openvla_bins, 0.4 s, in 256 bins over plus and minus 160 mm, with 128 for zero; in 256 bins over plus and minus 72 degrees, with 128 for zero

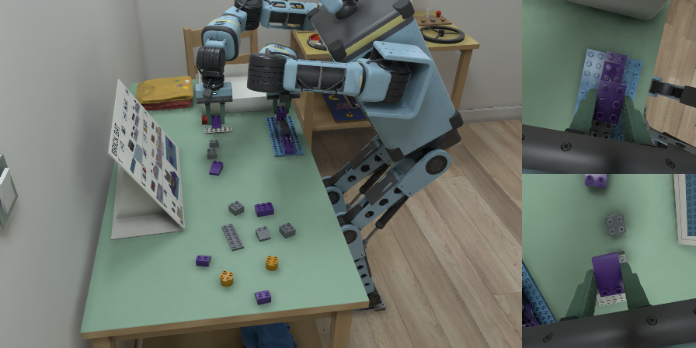R -144 -173 1621, 2 82 57, -99 8 -9, 31. L 70 -223 1751, -3 61 79, 99 -6 9, 31. Base. Camera 893, -1 -82 -57

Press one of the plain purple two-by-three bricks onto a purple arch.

128 128 128 128 128 128 1 128 137 135 128 128 128 0 128 128 128
